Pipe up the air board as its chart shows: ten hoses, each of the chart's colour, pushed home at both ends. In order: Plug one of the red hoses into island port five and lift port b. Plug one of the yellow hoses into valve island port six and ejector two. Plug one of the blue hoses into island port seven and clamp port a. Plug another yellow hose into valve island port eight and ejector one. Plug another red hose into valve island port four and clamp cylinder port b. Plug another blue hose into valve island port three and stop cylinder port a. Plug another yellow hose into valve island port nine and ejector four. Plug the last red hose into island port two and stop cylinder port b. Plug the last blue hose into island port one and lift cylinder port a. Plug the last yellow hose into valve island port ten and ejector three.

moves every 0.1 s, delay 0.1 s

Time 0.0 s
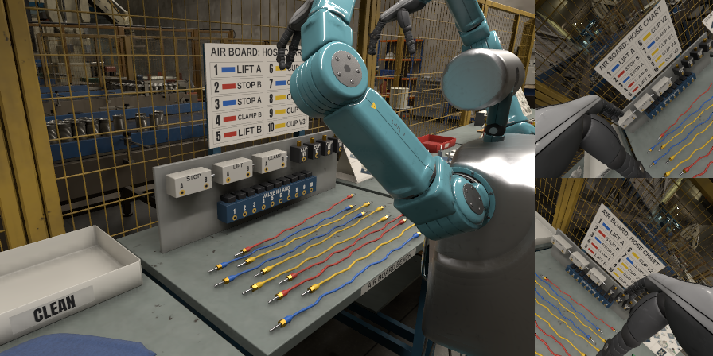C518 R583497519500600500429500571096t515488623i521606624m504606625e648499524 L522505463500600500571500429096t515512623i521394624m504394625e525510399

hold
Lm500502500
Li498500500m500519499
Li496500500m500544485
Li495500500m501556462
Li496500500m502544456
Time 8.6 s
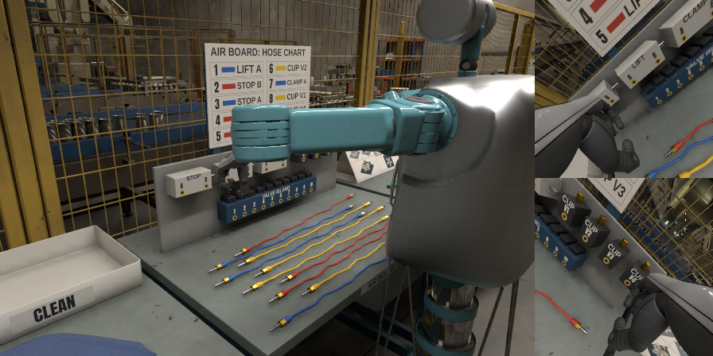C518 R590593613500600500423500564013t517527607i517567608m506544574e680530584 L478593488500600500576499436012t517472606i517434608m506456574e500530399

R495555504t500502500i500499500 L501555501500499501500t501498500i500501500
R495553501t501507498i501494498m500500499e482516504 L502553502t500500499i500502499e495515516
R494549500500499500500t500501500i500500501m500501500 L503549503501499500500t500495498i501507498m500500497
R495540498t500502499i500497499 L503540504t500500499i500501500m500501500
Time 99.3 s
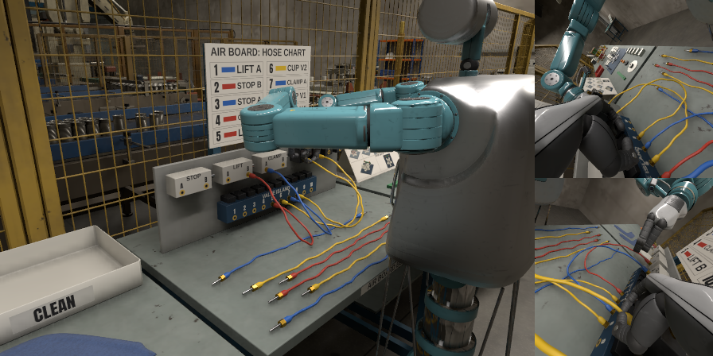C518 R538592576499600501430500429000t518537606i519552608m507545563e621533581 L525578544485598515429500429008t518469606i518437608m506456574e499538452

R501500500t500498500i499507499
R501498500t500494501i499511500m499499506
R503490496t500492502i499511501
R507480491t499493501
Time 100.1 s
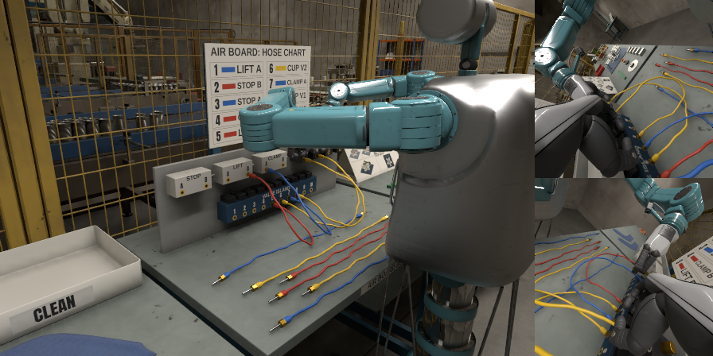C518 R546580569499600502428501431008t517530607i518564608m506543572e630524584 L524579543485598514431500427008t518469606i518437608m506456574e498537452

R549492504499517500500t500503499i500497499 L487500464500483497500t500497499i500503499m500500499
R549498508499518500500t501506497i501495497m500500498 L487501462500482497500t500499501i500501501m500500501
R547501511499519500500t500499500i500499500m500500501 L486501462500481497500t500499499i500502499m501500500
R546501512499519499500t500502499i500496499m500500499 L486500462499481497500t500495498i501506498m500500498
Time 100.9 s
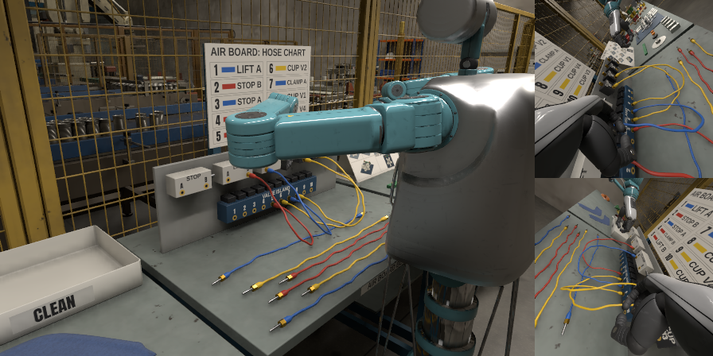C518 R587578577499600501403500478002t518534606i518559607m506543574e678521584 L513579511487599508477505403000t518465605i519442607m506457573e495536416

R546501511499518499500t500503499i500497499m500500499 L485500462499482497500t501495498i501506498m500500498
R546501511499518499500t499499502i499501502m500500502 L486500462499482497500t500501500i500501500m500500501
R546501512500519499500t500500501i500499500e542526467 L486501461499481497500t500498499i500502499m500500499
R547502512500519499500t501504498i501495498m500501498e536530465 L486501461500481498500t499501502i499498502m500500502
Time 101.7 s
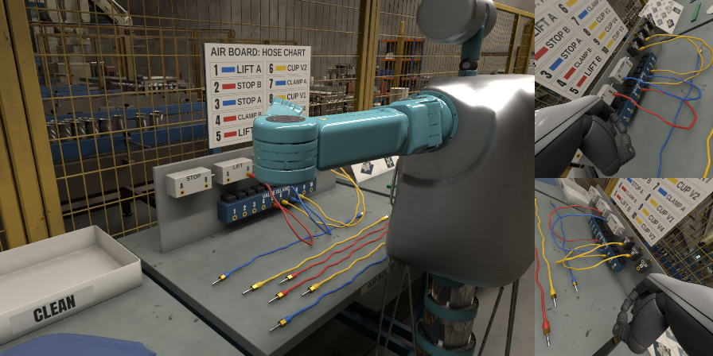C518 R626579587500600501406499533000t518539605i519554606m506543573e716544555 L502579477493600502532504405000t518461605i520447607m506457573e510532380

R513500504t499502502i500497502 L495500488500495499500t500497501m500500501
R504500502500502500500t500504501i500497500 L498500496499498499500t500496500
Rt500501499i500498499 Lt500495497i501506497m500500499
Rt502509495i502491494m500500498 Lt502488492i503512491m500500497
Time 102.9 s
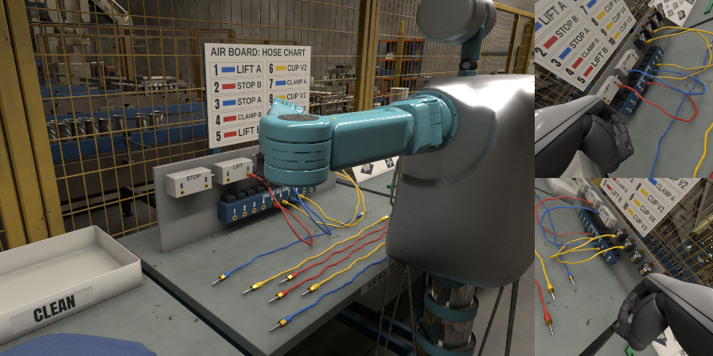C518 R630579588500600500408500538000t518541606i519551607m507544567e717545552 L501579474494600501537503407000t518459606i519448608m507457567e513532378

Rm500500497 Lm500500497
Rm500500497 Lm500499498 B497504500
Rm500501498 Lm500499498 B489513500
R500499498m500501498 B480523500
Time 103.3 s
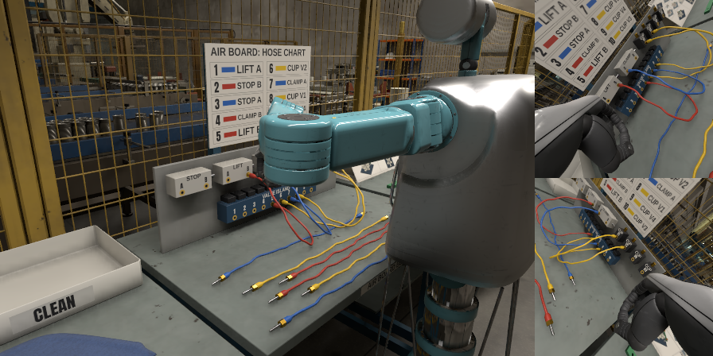C518 R630580586500600500408500538000t518541606i519551607m507544564e717545549 L501579472494600500537502407000t518459606i519448608m507456564e512532375

Lm500499499 B475529500
B478527500
B487517500
hold
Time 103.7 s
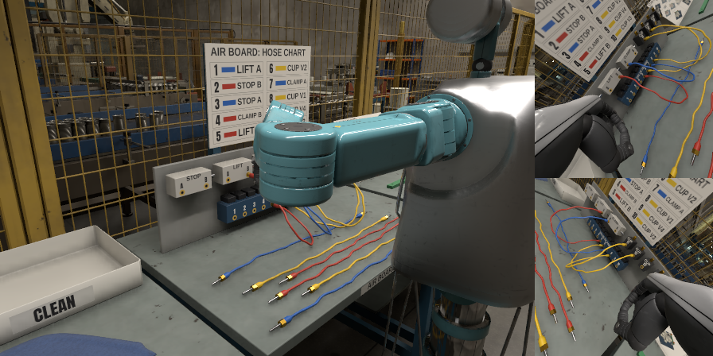C518 R628578570500600501408499538000t518541606i519551607m507545563e716545537 L499579456494600501537503407000t518459606i519448608m507455563e511532362

hold
hold
hold
hold
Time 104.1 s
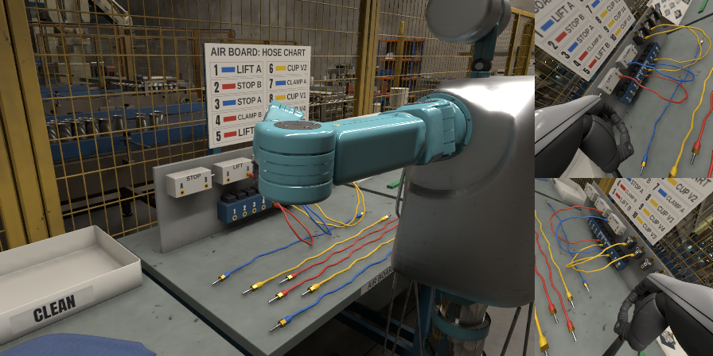C518 R629579572500600500408500538000t518541606i519551607m507545563e716545536 L500579457494600501537503407000t518459606i519448608m507455563e511532361

hold
hold
hold
hold
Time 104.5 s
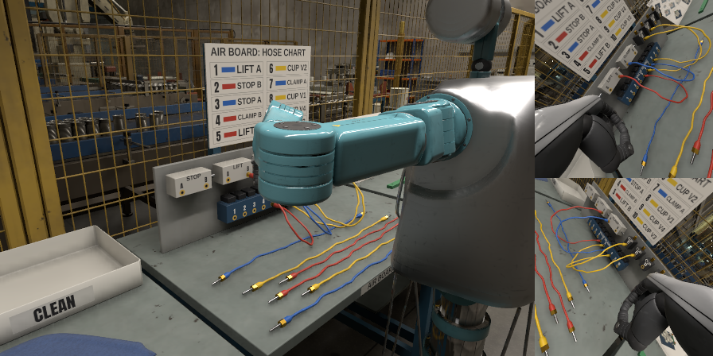C518 R628579571500600500408500538000t518541606i519551607m507545563e716545536 L499579457494600501537503407000t518459606i519448608m507455563e511532361

hold
R500514500500504500500 L504514499500496499500
R500529499500508500500 L507529498500492499500
R500542498500512500500e503504493 L511542498500488498500
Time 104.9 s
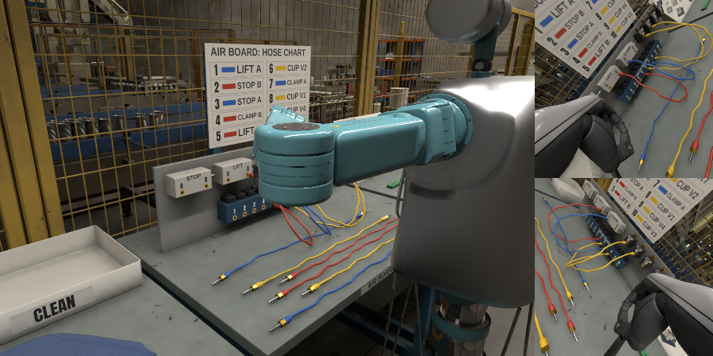C518 R628585571500600500410500543000t518541606i519551607m507545563e717545534 L501585456495600500542502409000t518459606i519448608m507455563e511532361

R499550499500515500500e500499499 L512550498500486498500
R499554500500516500500e498489507 L514555497500485498500
R500555499500515500500i504483488e493483516 L515555497501485498500t503482487i504518486
R499553497500514500500t502513491i502489492m500500502e486486524 L515552498501486498500t502487491i503513490m500501502
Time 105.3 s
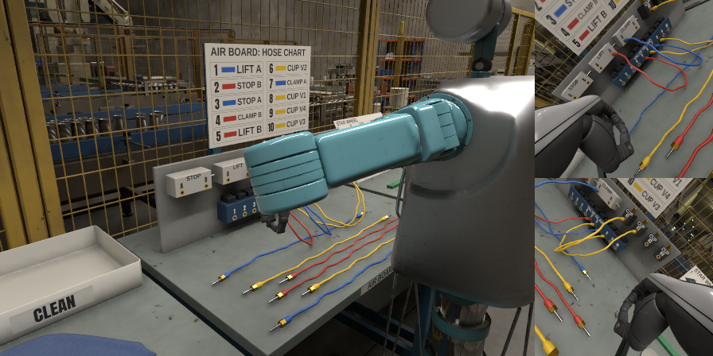C518 R628604571501600500420500560000t518541606i519551607m507545563e717544535 L506605455498600500558501419000t518459606i519448608m507455563e508536365

R498550496500512501500t501505496i501497497m500499507e481488529 L513548499500488499500t501495496i501504496m500501506
R496541497501507501500t500493500i499509500e477490531 L509541502500493500500t500507500i499492499m500501506
R496531496t500488502i498514501m500498508e477493527 L506531503500497500500t500512502i498487500m500501509
R497517497500501500500m499500506e485497516 L503517502
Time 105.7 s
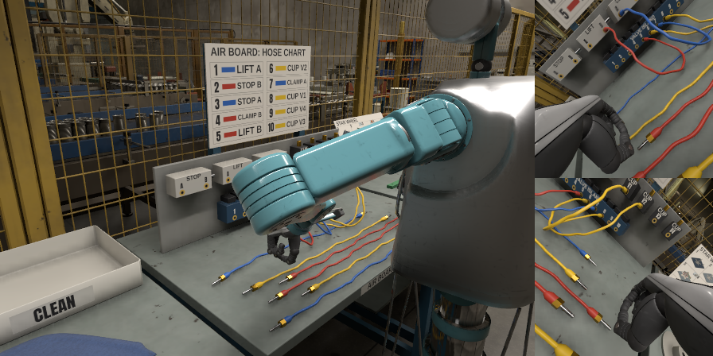C518 R627623569500600500429500570000t518539605i519554607m507544569e709538547 L511624456500600500569500428000t518461605i519446607m507456568e504547373

R499506499t500492502e495499504 Lt500508502m500500505
Rt500497499 Lt500503499i500498500
Rm500500501
L500500500
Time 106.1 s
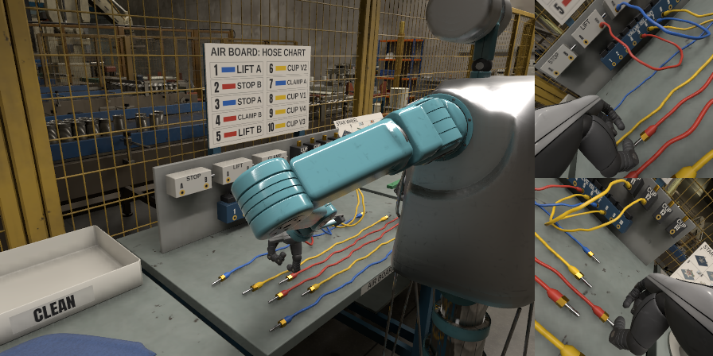C518 R627626569500600500429500571010t518529607i518565608m506544574e705538551 L511626456500600500569500428010t517471607i518436608m507457574e504549375

L503501501499500499500t499505500i499495500
L508501503497500497500t499506500i499494500
L512501504495500495500t499504500
L513502505494500494500t499507500i499493499
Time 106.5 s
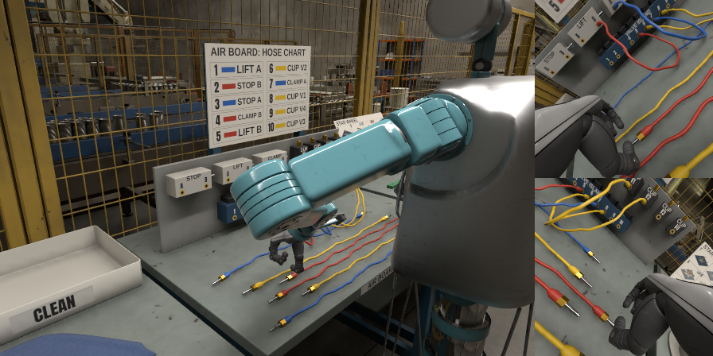C518 R627626569500600500429500571010t518529606i518565608m506543574e705538551 L514627456503600497569496428017t517475607i517431608m507457574e503550376

L513502505494500494500t500504500i500496500
L513502504494500495500t499509501i499492500
L512504504495500495500t500503500i500497500
L510507504496500496500t499507505i499493505
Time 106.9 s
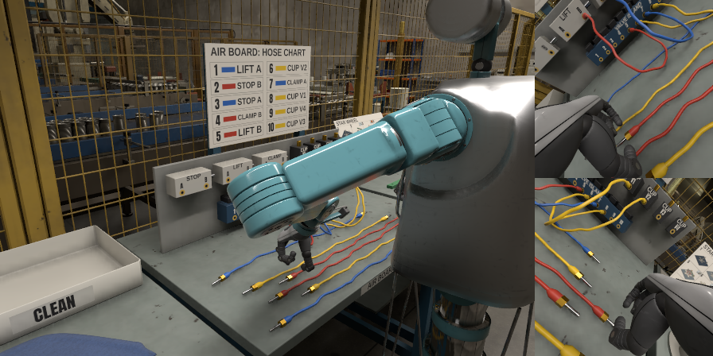C518 R627626569500600500429500571010t518529606i518565608m506543574e705538551 L520628458512599488568483429028t516483607i516423608m507457574e501553383

L507510504t499509511i499492511
L505513503499500499500t499510511
L502511502i500495507
Lt499502503i500498503
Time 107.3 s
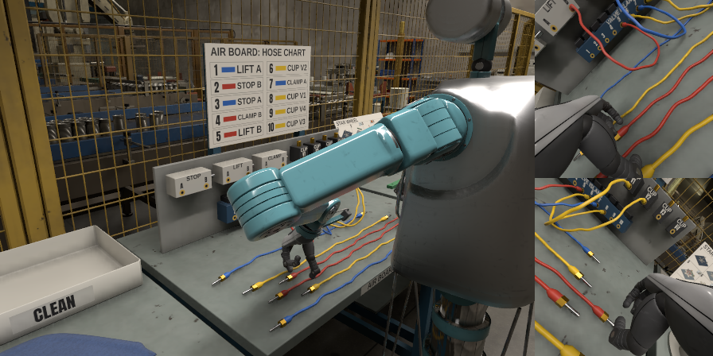C518 R627626569500600500429500571010t518529606i518565608m506543574e705538551 L523632459514598486568480430041t515492618i515415618m507457574e501556386

L497501504t500500501
L492501509i500498501
L487501513
L486501514i500496500e496498511
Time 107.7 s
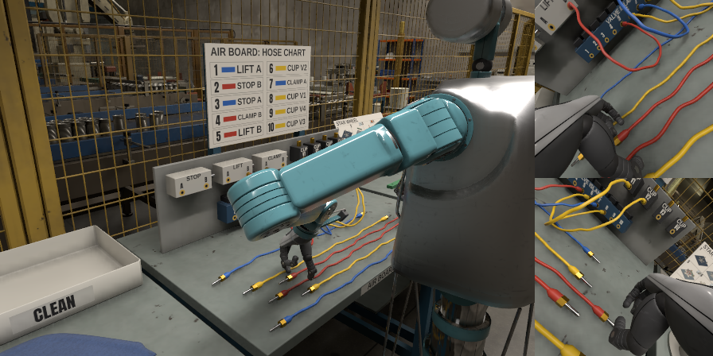C518 R627626569500600500429500571010t518529606i518565608m506543574e705538551 L520633462514598486568480429041t515493619i515416620m507457574e500557388

L486501513i500495500e496497511
L487501513
L490497509i500495500
L495488500
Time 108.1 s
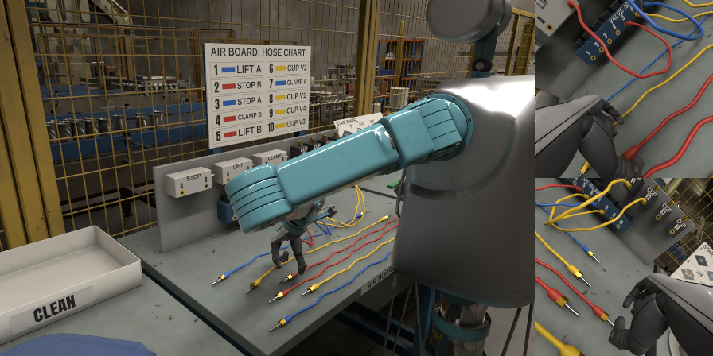C518 R627626569500600500429500571010t518529606i518565608m506543574e705538551 L515632467514598486568480430042t515493619i515414620m507457574e499556392

L497485491502500502500t500496494i500505493
L498489485504500504500t500495492
L497495482506499506500t501491488i501511489
L496497482507500506500t501489492i501512493
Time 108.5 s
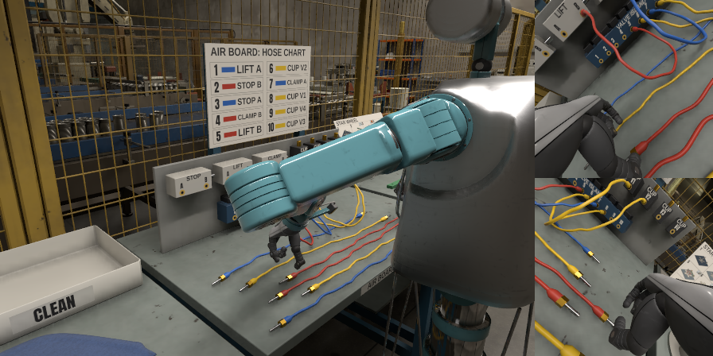C518 R627626569500600500429500571010t518529606i518565608m506543574e705538551 L513628462509599491569487429034t515487612i516419613m507456574e500553384

L497497482507500506500t501489495i501511495
L497496483506500506500t501490498i501509498
L498497487505500505500t502491499
Lt501494500i500505500
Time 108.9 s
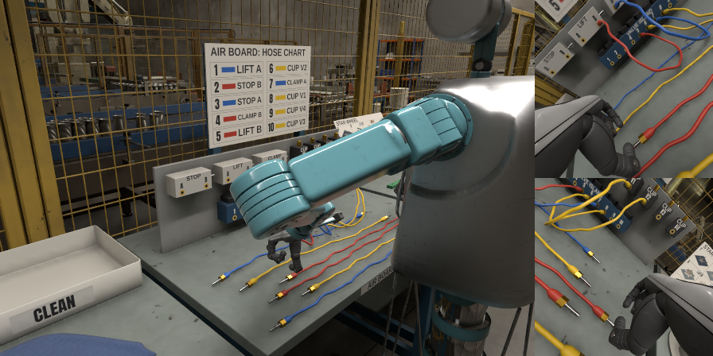C518 R627626569500600500429500571010t518529606i518565608m506543574e705538551 L512626456501600499570498428017t516476607i517430608m507457574e503550376

Lt501500500i500501500
Lt499499498i501508497m500500498
L499500500t500502500i501502500m499500500
Lt500500499i500502500
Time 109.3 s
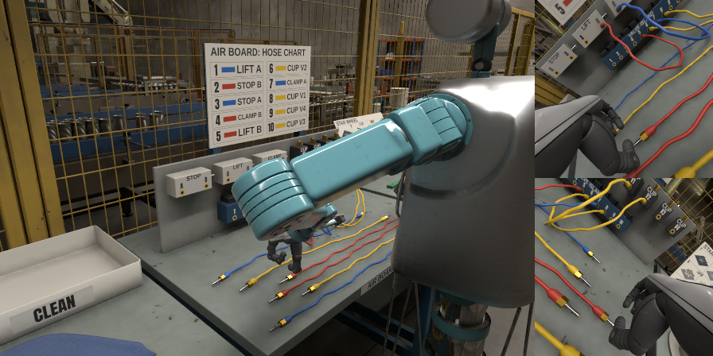C518 R627626569500600500429500571010t518529606i518565608m506543574e705538551 L512626456500600500570500428010t517472606i518437606m506457573e504549374

R499501499 L500502501t501493498i501506498m500500499
R496507495 L505508506t500499500i500500501m500500501
R492515492500501500500 L510516512t500496499i500504499m500500499
R490518491 L512519515t500502502i499496502m500500501
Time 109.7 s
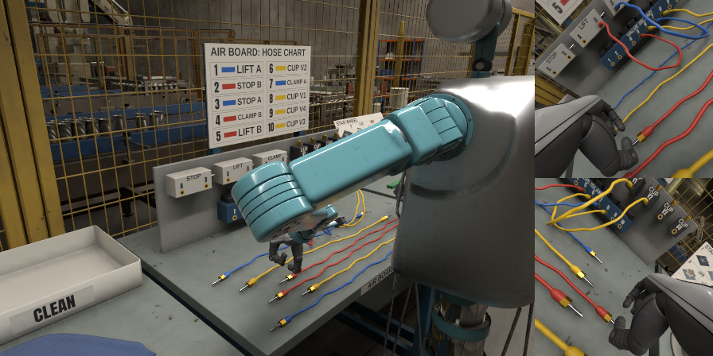C518 R625629567500600500430500571010t518529606i518565608m506543574e701537554 L514629458500600500570500428007t517470605i518438607m506457574e503553378

R491517491500501500500e479506515 L511519513
R495511493 L507516510
R498505496 L502513506500501500500
L498507506500503500500
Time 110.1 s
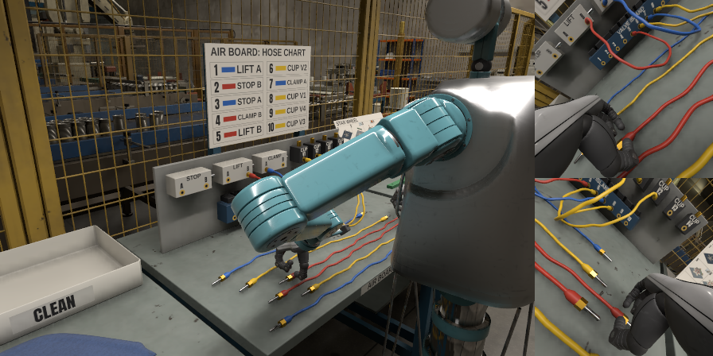C518 R623634564500600500430500572010t518529606i518565608m506543574e695539559 L516636463500600500569500428009t518471607i518436608m506457574e503560384

L495503506500504500500
L495501506500504500500e497496504
L496501504500504500500
R500501500 L497501502500504500500
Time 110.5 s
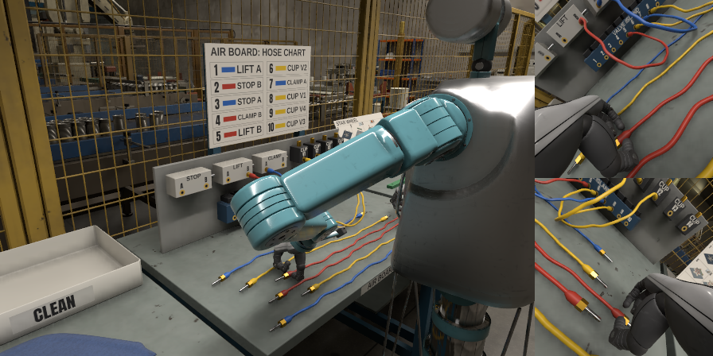C518 R622634564500600500430500572010t518529606i518565608m506543574e694539559 L515637465500600500566500425010t518471607i518436608m506457574e502559385

R500503500 L498502501500503500500
R500505500e499504500 L498502500
R499507499e497506501 L499501499
R500508499e497506501 L500501498
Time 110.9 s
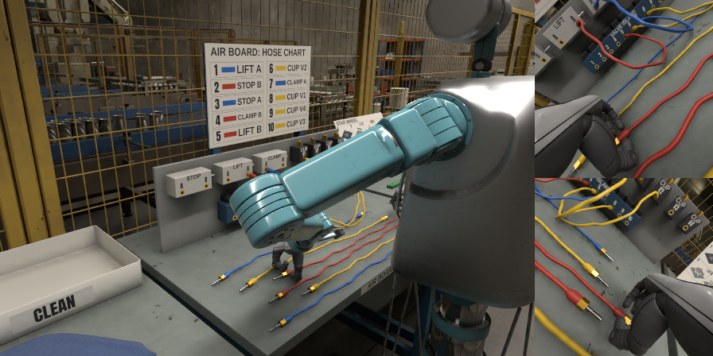C518 R622636564500600500430500572010t518529606i518565608m506543574e694540559 L514638465500600500563500422010t518471607i518436608m506457574e502558385

R499507499 L501502498
hold
hold
R500501500
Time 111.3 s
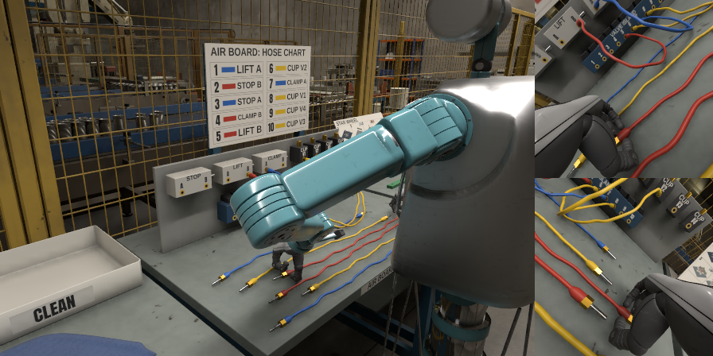C518 R622638564500600500430500572010t518529606i518564608m506543574e693542560 L514638465500600500563500422009t518470606i518436607m506457574e502558385

Rt500505500i500495500 Lt500495500i500505501
hold
hold
Rt500501500i500500501 L500502499t500501500i500501500
Rt500499499i500498499m500500499 Lt500500499i500502499m500500499
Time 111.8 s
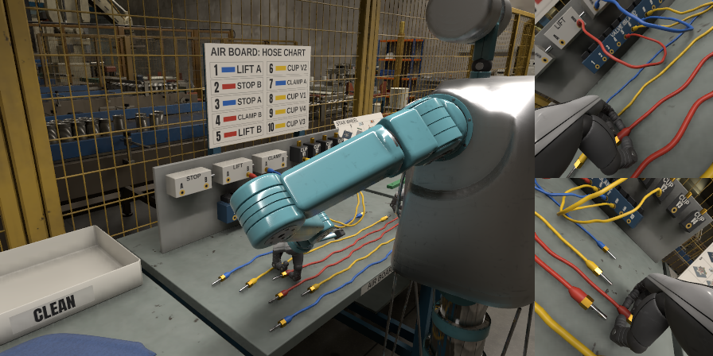C518 R622638564500600500430500572004t518533607i518561608m506543574e693542560 L514638465500600500563500422004t518467607i518439608m506457574e502558385

Rt500501498i500497498m500500497 Lt500499498i500503498m500500497
hold
Rt500503499i500497499m500500497 Lt500497499i500503499m500500497
Rm500500497 Lm500500497
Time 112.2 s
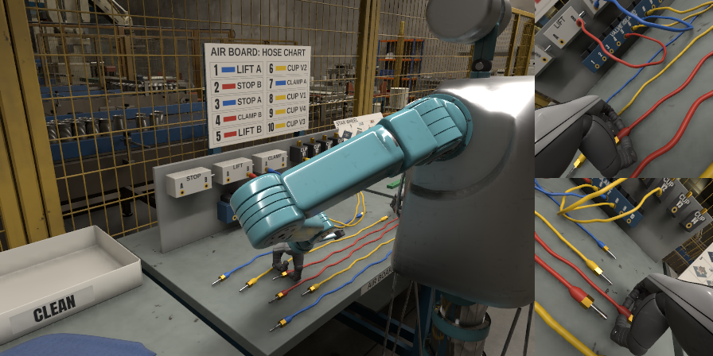C518 R622638564500600500430500572004t518533605i518560607m506543571e693542560 L514638465500600500563500422004t518467606i518440607m506457571e502558385

Rm500500497 Lm500500497
Ri500497499m500500497 Lm500500497
R500499500t501504498i501495498m500500497 L500500499t501496498i501505499m500500497
R500493500t501510495i502489495m500501498 L500493500500501500500t501490495i502510496m500499498
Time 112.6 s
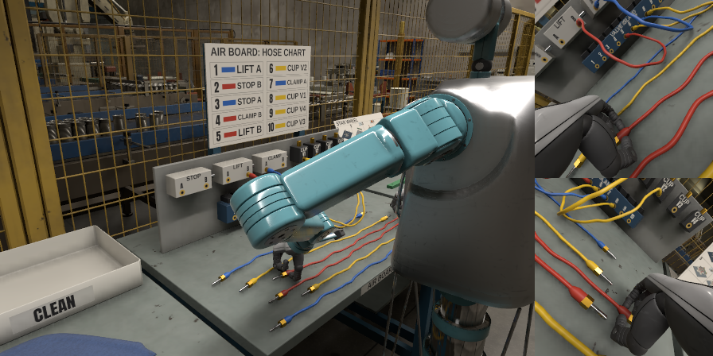C518 R622638564500600500430500572004t518533606i518560607m506543568e693542560 L514638465500600500563500422004t518467606i518440607m506457568e502558385

R500483500t502517491i503484491m500501498 L500483501t502483491i503516491m500499498
R498470500500496500500t502518490i503484491m500501498 L499471503501504500500t502481490i503517490m500499498
R496460500500492500500t502519489i503484491m500501498 L497461505502507501500t502481490m500499498
R494452499500489500500m500501498 L495452507503510501500i502516491m500499498
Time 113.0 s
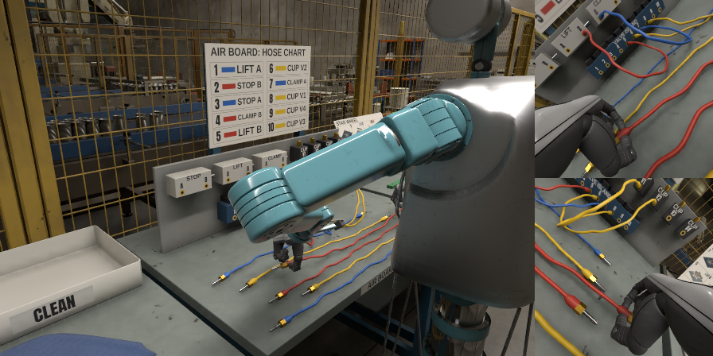C518 R621627564500600500426500568002t518534605i520558606m506545565e700538555 L513627466499600502558502419002t518465606i520442607m506455565e501553381

R494447499500487500500 L495446508504511501500
R493445499500486500500t502518490m500500499 L495444509504512501500m500500499
R493445499500486500500 L495444509504512501500
R493445499500486500500 L495444510504512501500
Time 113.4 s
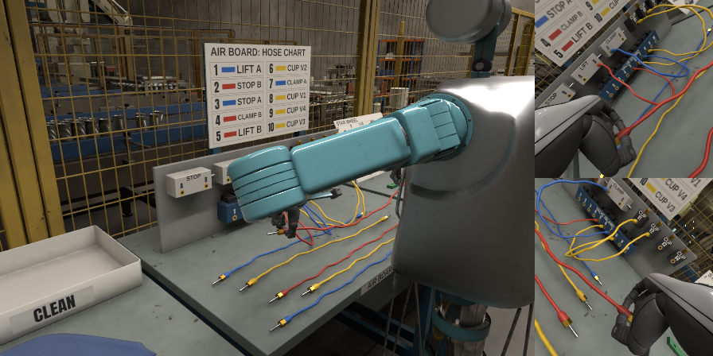C518 R619606563500600500416500555002t518535606i519558607m506545564e708535548 L512607469498600507546507411002t518465606i519442607m506455563e502544376

R491445498500485500500 L495445511504513501500
R485450497500483500500 L497450515505514501500e499481498
R478457497500482500500 L499457520505516501500e496486505
R470469497500481500500 L502469525505517501500
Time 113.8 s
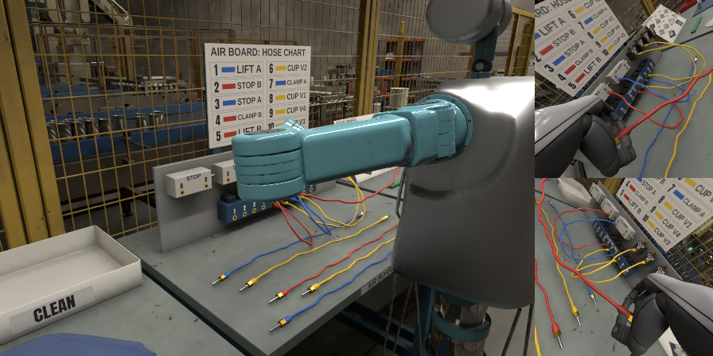C518 R612582562500600501405499531001t518535606i519558607m506545563e708533548 L510582476498599514524514404002t518465606i519442607m506455563e502535374

R464481496499480500500 L505482528506517501500
R459492495499480500500 L508493531506517501500
R457498495500481500500 L509498533506517502500
R456501495500481500500 L509501533506517502500
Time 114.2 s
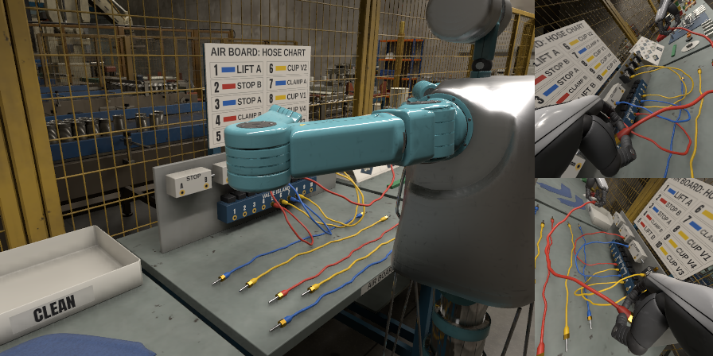C518 R596577560500600501400500502001t518535606i519558607m506545563e692531561 L513577489501597522499522403002t518465606i519442607m506455563e498535384

R456501494500481500500 L509502532506517501500
R456501494501481501500 L509502533506517501500
R456501495501481501500 L509502533506517502500
R456501495500481500500 L509502533506517502500
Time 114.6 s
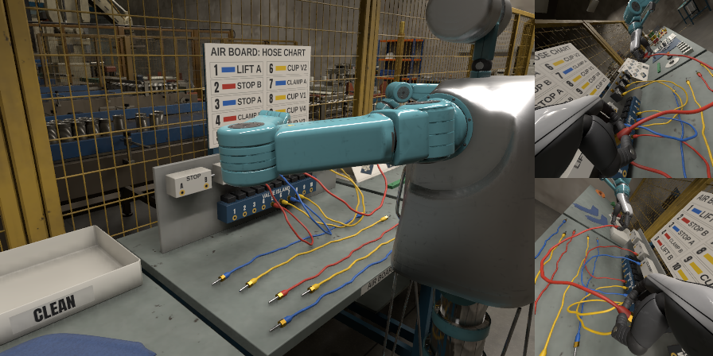C518 R577577558500600501403500474001t518535606i519558607m506545563e671531569 L517578504505595530474530408002t518465606i519442607m506455563e494538397

R456501495500480500500 L509501533506517502500e497508535
R456501495500480501500e449500505 L509501533506517502500e499511536
R457500495501481501500 L509502533506517502500e501513536
R458500495501482500500 L509502532506517501500e504516537
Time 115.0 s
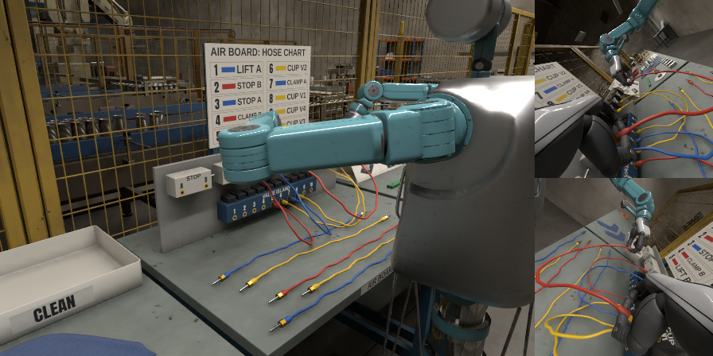C518 R561578556499600501413500450001t518535606i519558607m506545563e655531572 L520578516510593535454535418002t517465606i519442607m506455563e493541408

R459501495500482500500 L509502530506516502500e506516536
R466501496500485501500 L507501525505513502500e507513531
R475501496501489501500 L505501519504510501500e506509524
R487500498501494501500 L504500510
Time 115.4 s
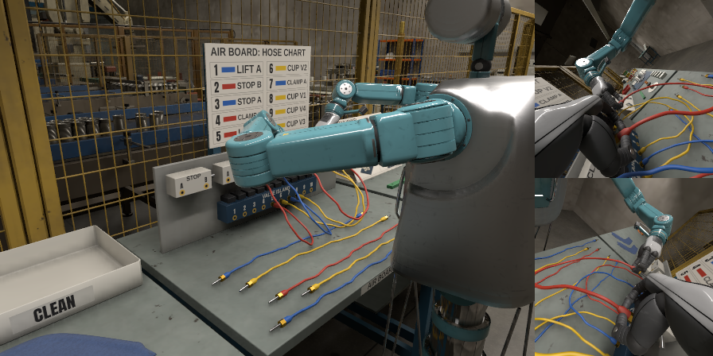C518 R544578553499600501429500430001t518535606i519558607m506545563e630533568 L523579529517591539436540434002t517465606i519442607m506455563e496548425

Lt503482489
hold
hold
L499500500
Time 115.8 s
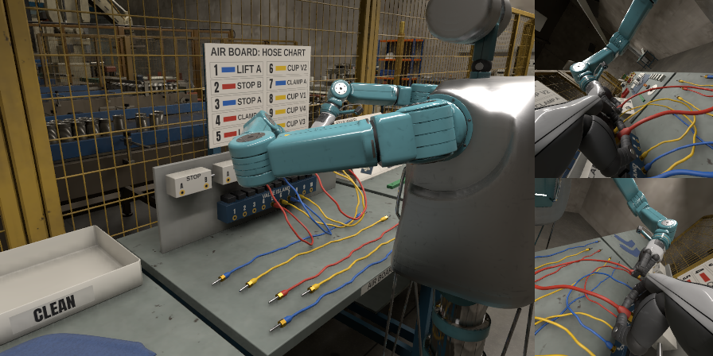C518 R543578553498600501430500428001t518535606i519558607m506545563e629533568 L524579530517590539436541435002t518465606i519442607m506455563e496548426

hold
hold
R500499501 L499500500
hold
